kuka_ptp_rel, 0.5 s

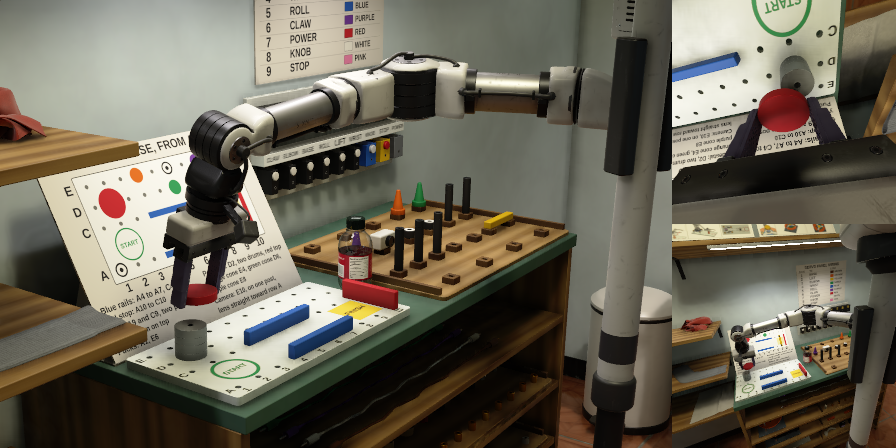R joints -43 92 -97 69 -100 83 -93, 429 640 99, 22 10 -97, -43 90 0, 56. Torso joints 643. Base. Camera -830 1109 568, 85 -46 -27, -48 -88 1

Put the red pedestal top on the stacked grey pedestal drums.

PTP_REL {A1 -2.97, A2 -0.77, A3 -0.31, A4 -3.42, A5 -0.23, A6 -0.44, A7 -0.31}
GRIP(46.3)
